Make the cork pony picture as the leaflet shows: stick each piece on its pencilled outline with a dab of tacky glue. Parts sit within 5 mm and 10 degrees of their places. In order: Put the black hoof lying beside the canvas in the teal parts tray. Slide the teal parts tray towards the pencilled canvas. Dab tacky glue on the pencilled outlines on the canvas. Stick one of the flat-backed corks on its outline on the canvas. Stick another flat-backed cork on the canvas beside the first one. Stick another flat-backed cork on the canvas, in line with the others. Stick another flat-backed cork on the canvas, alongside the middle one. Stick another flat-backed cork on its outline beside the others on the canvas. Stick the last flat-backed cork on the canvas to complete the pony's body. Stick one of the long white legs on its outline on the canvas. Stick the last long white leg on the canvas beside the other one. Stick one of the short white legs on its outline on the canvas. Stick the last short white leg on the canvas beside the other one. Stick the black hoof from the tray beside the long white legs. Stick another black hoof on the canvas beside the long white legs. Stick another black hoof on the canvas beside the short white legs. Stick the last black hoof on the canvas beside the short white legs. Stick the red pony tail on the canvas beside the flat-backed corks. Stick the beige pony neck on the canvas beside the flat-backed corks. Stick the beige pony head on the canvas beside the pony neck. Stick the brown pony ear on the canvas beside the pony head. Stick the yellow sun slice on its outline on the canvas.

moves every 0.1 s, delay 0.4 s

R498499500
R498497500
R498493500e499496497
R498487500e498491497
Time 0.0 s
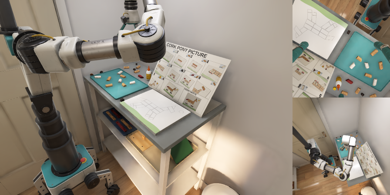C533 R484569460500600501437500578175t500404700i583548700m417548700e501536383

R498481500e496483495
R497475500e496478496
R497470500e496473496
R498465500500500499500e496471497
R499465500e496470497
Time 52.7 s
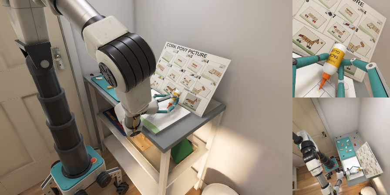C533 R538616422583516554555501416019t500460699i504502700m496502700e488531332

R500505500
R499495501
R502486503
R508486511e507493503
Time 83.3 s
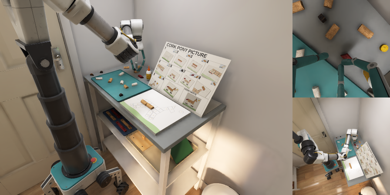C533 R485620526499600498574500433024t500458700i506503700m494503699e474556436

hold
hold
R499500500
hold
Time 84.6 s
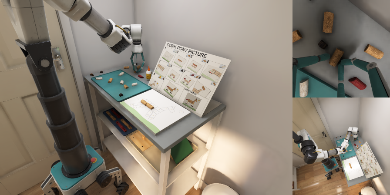C533 R484630540499600499567500425019t500463699i505502700m495502700e466551449

Rt500504501
Rt500504501
Rt500502499i495498498m505498498
Rt500506498i490495496m510495496
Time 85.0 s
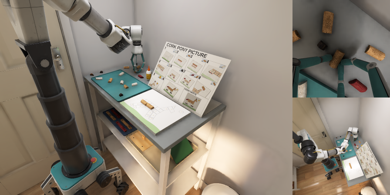C533 R484631540500600500567500426015t500469699i505502700m495502700e466551450

Rt500510496i485492493m515492493
Rt500510497m515492493
R498499499t500507498i488494495m513494495
R498495499t500505499i490495496m511495496
R499487494t500504500i491496497m509496497
R501477484500499500500t500503500i492496497m508496497
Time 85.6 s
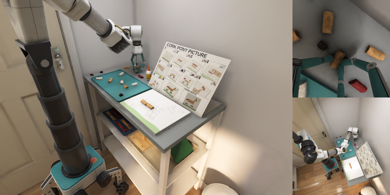C533 R484631540500600500567500426012t500472699i504502699m496501699e466551450

R502469468500497500500m508497497e522513467
R503467450500493500500i493497497m507497497e528519451
R504467434499486500500t500503500i493497498m507497498e532520438
R505468424499478500500e534517431
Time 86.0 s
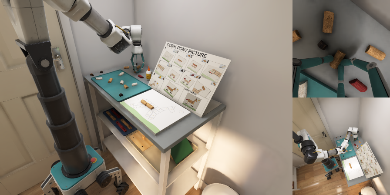C533 R484630539500600500567500426012t500471699i505502699m496501699e467552448

R507471419499471500500i494497498m506497498e535511426
R509475416499467500500t500503499e541499422
R512481414499464501500e546487417
R514486413498463501500e545479414
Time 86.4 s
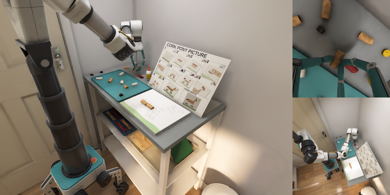C533 R486620524500600500573500432013t500471699i505502700m496501700e477559429

R518493413498463501500m506498498
R520499413499463501500i494498498
R523503414499463501500t500502500
R525506415499463501500
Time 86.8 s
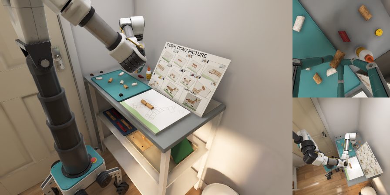C533 R489613501501600501590500457013t500471699i505502700m496501700e486559410

R526507417499463501500
R527509417499464501500t500503499
R526510418499465500500
R526510419500467500500
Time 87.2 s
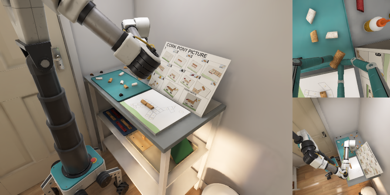C533 R497612470500600500600500501013t500471699i505502700m496501700e498549375

R524509423500471500500
R522507430500478500500
R518507441500485500500
R515507453500491500500
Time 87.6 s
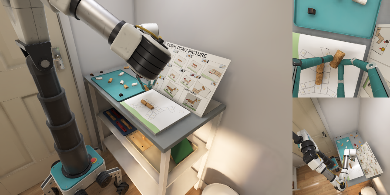C533 R506616443500600500592500539013t500471699i505502700m496501700e500533350

R510508466
R506509479
R502508490
hold
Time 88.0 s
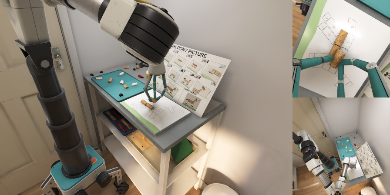C533 R513619422500600500580500560013t500471699i505502700m496501700e499516335

hold
hold
hold
R498504500t500505500i491496497m509496497
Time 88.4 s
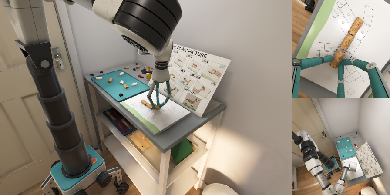C533 R516621415500600500578500562013t500471699i505502700m496501700e498512333

R498510500499499499500t500509498i486493494m514493494
R497512502t500509498
R496510503t500509498i485493494m515493494
R496506504500500500500t500509498
R497504502
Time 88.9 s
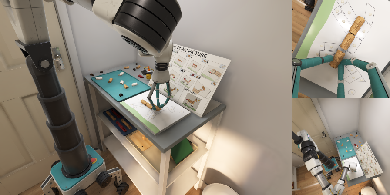C533 R516622415500600500578500562012t500472699i505502700m496501700e498513333

R498503501
R498503501
hold
Rt500506499i488494495m512494495
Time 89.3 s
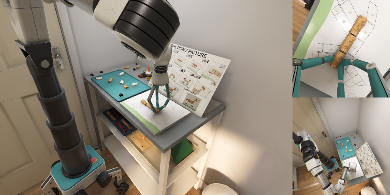C533 R515626415500600499578500563011t500473699i504501700m496501700e498516334

hold
hold
Rt500494500i501502499m499502499
hold
